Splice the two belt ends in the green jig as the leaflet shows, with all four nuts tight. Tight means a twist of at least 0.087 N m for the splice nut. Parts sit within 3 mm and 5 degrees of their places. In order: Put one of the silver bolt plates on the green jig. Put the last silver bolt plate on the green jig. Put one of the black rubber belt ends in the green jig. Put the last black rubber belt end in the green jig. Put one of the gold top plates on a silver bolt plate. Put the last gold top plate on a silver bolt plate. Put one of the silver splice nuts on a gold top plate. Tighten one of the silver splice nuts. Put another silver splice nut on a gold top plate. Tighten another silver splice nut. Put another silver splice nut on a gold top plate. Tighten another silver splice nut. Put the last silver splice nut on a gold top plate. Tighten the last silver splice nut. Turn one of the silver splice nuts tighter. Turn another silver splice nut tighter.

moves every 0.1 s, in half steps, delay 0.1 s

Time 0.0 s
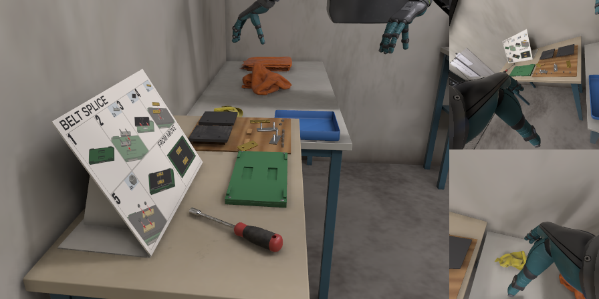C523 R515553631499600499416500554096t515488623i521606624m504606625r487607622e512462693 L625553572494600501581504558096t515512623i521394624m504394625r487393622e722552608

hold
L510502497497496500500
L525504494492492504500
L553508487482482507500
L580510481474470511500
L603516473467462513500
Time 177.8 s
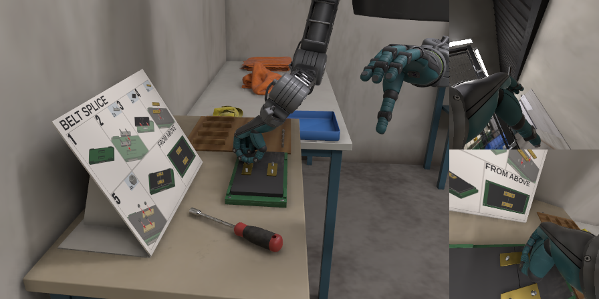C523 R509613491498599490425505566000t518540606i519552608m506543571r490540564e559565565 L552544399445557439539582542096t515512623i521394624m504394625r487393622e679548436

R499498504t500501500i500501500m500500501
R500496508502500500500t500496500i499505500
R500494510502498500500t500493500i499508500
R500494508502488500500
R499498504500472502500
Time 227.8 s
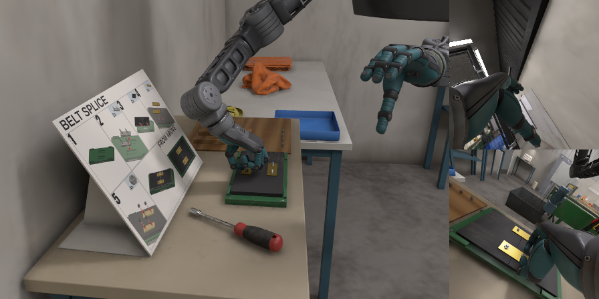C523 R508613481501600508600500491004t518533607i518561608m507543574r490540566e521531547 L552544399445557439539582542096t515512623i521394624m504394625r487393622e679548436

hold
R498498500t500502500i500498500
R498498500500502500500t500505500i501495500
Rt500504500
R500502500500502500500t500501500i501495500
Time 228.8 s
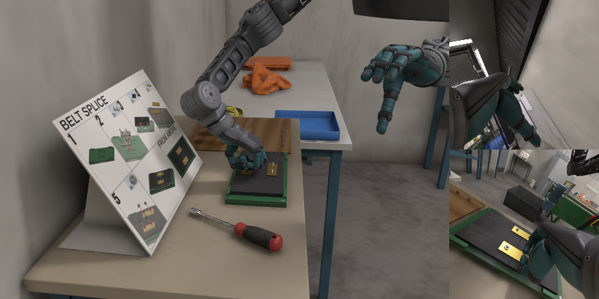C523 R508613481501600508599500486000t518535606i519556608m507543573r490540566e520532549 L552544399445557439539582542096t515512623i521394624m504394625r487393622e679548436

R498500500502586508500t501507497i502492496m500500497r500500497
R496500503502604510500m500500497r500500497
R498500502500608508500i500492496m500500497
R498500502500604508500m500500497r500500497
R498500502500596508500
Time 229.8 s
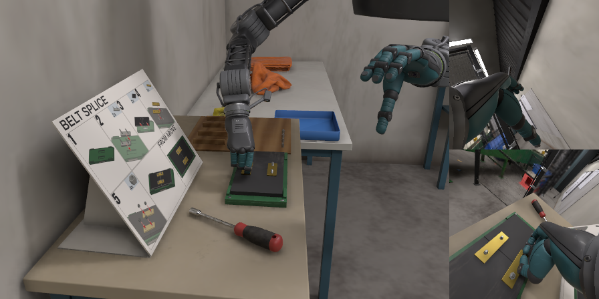C523 R506612481501600508495508400000t518535607i519555608m507543564r490541557e515540588 L552544399445557439539582542096t515512623i521394624m504394625r487393622e679547436

R500502502502598510500
R500502502500606510500m500501500r500501499
R500500502502610510500
R500500502502610510500
R502500502502610512500e557532417
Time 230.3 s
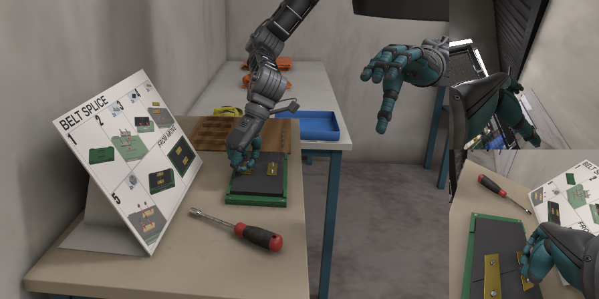C523 R506612482502600508421507439000t518535607i519556608m507545563r490543556e528553585 L552544399445557439539582542096t515512623i521394624m504394625r487393622e679548436

R502500502504608511500
R502500502504580507500
R502500500503540504500
hold
hold
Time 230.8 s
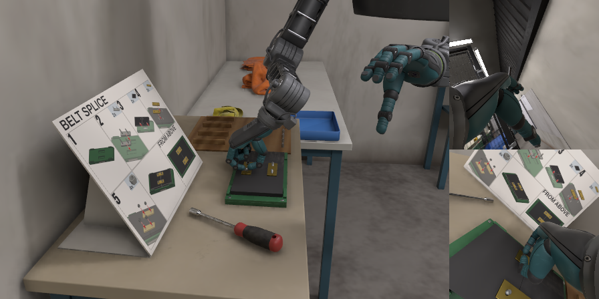C523 R507613482502600507400502507000t517535607i519556608m507545563r490543556e539558568 L552544399445557439539582542096t515512623i521394624m504394625r487393622e679547436

hold
R502500500500496500500t501505497i501495497
R502498498500486500500t500501499i500499499
R500496498500466498500t500498500i500502500
R499496496499434494500t500496502i500504500
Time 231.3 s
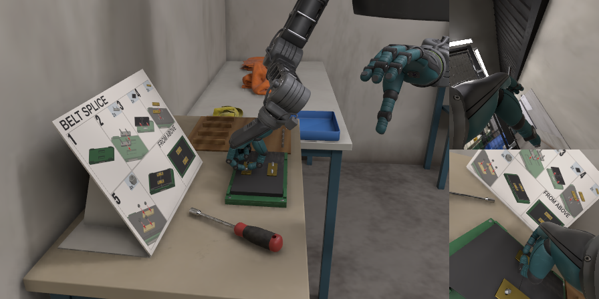C523 R507613482502600508400501505000t518535606i519556608m507545563r490543556e539558569 L552544399445557439539582542096t515512623i521394624m504394625r487393622e679547436

R498498498498406492500t500496500e448478578
R498500500498394490500t500499500i499504500m500499505r500498504
R498500500498390490500t500501499m500500506r500497506
R502500498498390490500m500500506r500497507
R502500500498392490500m499500506r500499506e438444537
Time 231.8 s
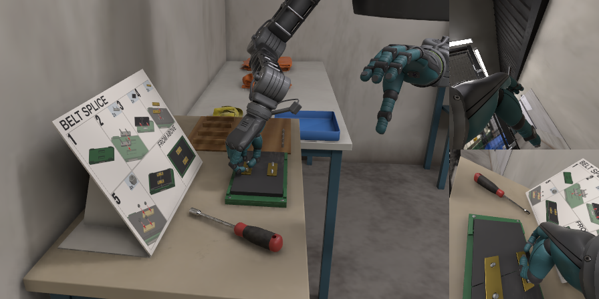C523 R506612481501600508431507428005t517533606i518561608m507545568r490540560e528552585 L552544399445557439539582542096t515512623i521394624m504394625r487393622e679547436

R498498498498402490500m499499504
R496498499498410490500m500499504
R500498498498414490500m500500502r500501501
R500500500498414490500
R498500500498414490500e477470458
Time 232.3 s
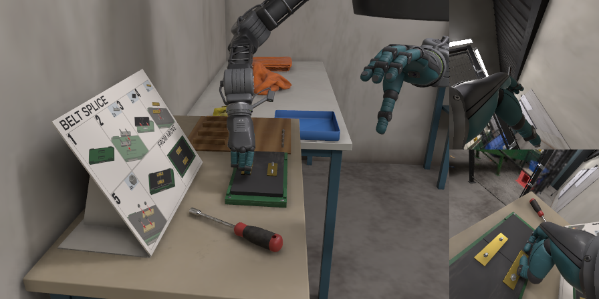C523 R506612481500600508506508400005t517533606i518562608m506544574r490540565e515540588 L552544399445557439539582542096t515512623i521394624m504394625r487393622e679547436

R500500498498412490500
R501498496498408492500
R504500497498400490500
R502500500500394490500
R502502500500392490500
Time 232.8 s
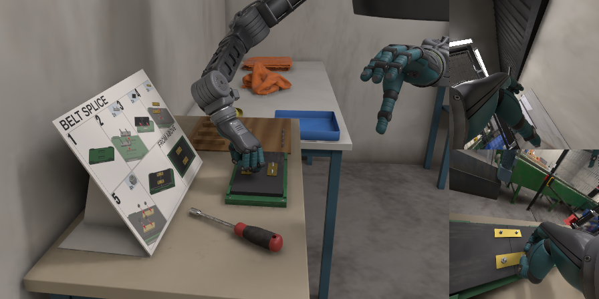C523 R507612480500600508570505428005t518533606i518562608m506544574r490541566e513536573 L552544399445557439539582542096t515512623i521394624m504394625r487393622e679548436

R502502500500396492500
R502502502501424494500
R500500502502464498500
hold
hold
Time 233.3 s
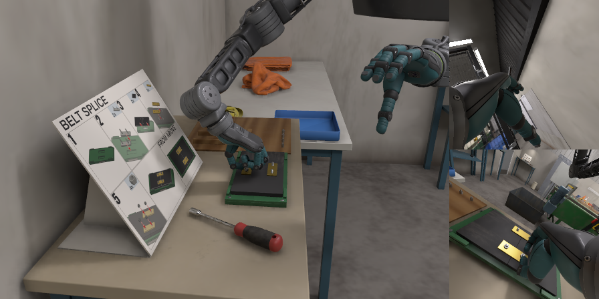C523 R508613480502600507600499491005t518533606i518562608m506544574r490541566e521531547 L552544399445557439539582542096t515512623i521394624m504394625r487393622e679548436

hold
hold
Rt500502500i500497499
Rt500504500i501494499
R500502500500502500500t500504500
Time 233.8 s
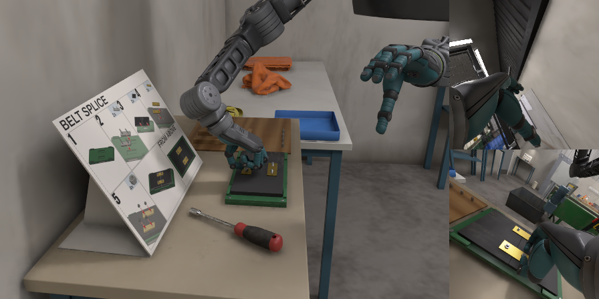C523 R508613481501600508600500491003t518534606i518560608m506544574r490541566e521530547 L552544399445557439539582542096t515512623i521394624m504394625r487393622e679547436

R500502500500504500500i501495500
R500502500500504500500t500497500i500495500
R500500500500504500500t500500499i500498499
R500502500500510502500t501503497i501496497m500500497r500500498
R498500500500522502500t501507496i502494495r500500497
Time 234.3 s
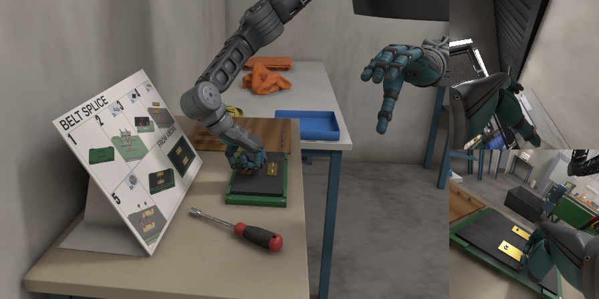C523 R508613481501600508599500488000t518535606i519556608m506544574r490541566e521531547 L552544399445557439539582542096t515512623i521394624m504394625r487393622e679547436

R498500500501554506500i501494496m500500497e469514578
R496500501502586508500t501508497i501492496m500500497r500500497
R496500503500606508500m500500497r500500497
R496500503500608508500m500500497
R498500502500602508500m500500497r500500497
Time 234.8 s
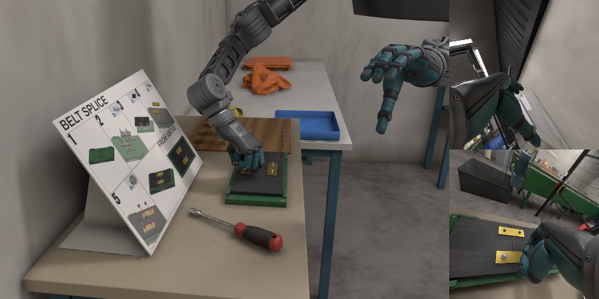C523 R507613480500600508574505433000t518535606i519556608m506544569r490541561e514535567 L552544399445557439539582542096t515512623i521394624m504394625r487393622e679548436

R498502502500594508500
R500502502500588508500m500500497r500501497
R500502502499584506500
R500502502499582506500m500500497
R502502502502584508500m500501498r500501499e529534523
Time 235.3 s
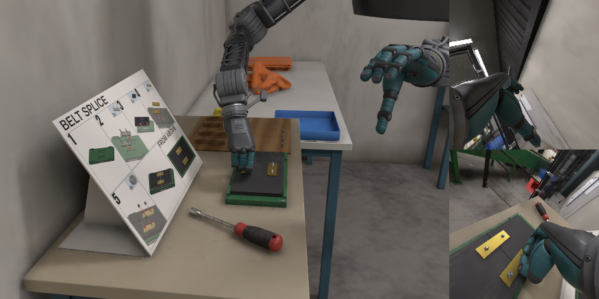C523 R506612480501600508511508401000t518535607i519556608m506544565r490541557e513537586 L552544399445557439539582542096t515512623i521394624m504394625r487393622e679547436

R502502502502588508500
R502502502502592508500
R502502502502600510500
R502502500502608510500
R502502500502610512500
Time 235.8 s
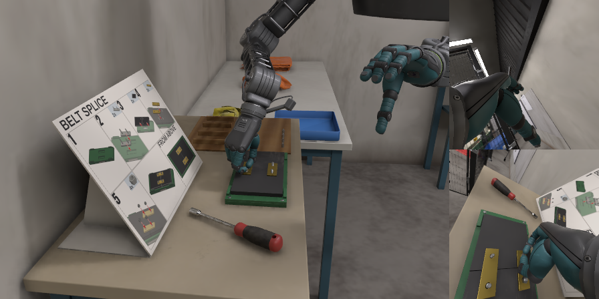C523 R506612482502600508432507427000t518535607i519556608m506545563r490542556e522548588 L552544399445557439539582542096t515512623i521394624m504394625r487393622e679547436

R502502500502610512500e558538423
R502502500502610512500
R502500500502592510500
R504500497503552505500
R502500498
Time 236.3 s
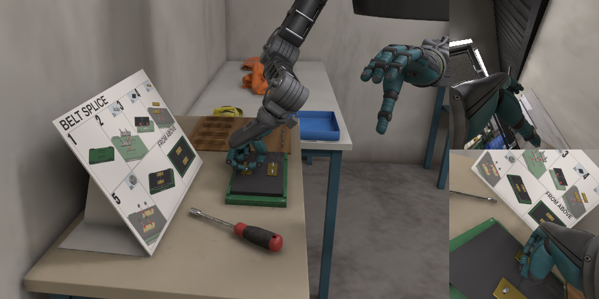C523 R507613482502600507400502505000t517535606i519555608m506545563r490542556e537557571 L552544399445557439539582542096t515512623i521394624m504394625r487393622e679547436

hold
hold
Rt501506497i501494497r500501500
R501500496500490500500t500502499i500498499
R501498496500476498500t500499500i500501500r500499500
R499496496499444494500t500496501i500503500r500499500e465490550
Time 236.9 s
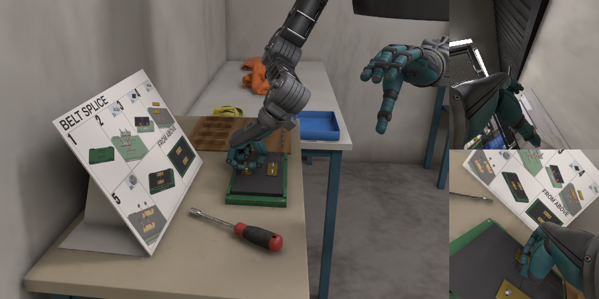C523 R507613482502600508400501508000t517535606i519556609m506545563r490543556e538557568 L552544399445557439539582542096t515512623i521394624m504394625r487393622e679547436

R499496496498414492500t500496500i499504500
R496498501498394492500t500499500i499505500m500499502r500500501
R500500500498390490500m500499506r500499505e442460575
R500500500498390490500i500501499m500498507r500499505
R500500498498392490500m500499507r500499506
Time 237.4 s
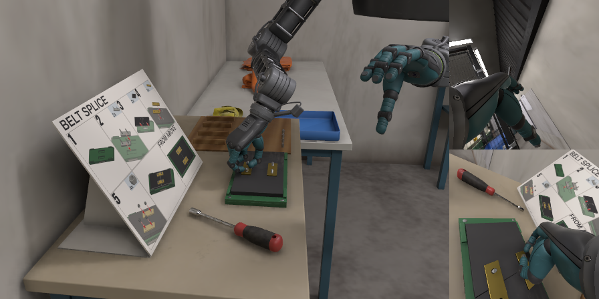C523 R506612481501600508421506439005t517533607i518561609m506544565r490542558e527552584 L552544399445557439539582542096t515512623i521394624m504394625r487393622e679548436

R500500500498398490500m500500502r500499505
R500500498498406490500m500500502r500499504
R498498498498412490500m500500502
R498500498498414490500r500500501e466456472
R498500500498416490500m500500502
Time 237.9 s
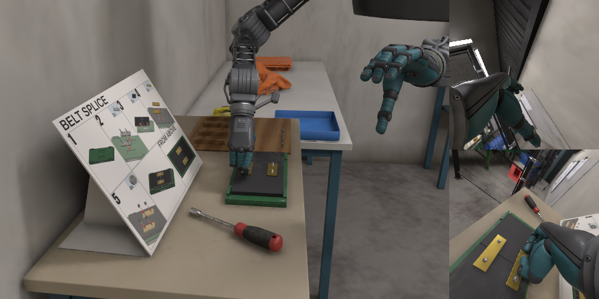C523 R507612480500600508494508401004t517533606i518561608m506543572r490540565e515539588 L552544399445557439539582542096t515512623i521394624m504394625r487393622e679548436

R500500500498414492500m500501502
R502500500498410492500
R502500498498406490500
R500500498500400490500
R502500500500396490500e520478378
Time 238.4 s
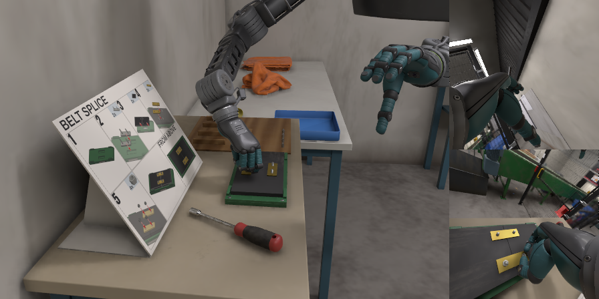C523 R507612481500600508565506424004t517533606i518561608m506543574r490540566e513535574 L552544399445557439539582542096t515512623i521394624m504394625r487393622e679548436

R504502499498396492500
R502502500499410494500
R502502502501444496500
hold
hold
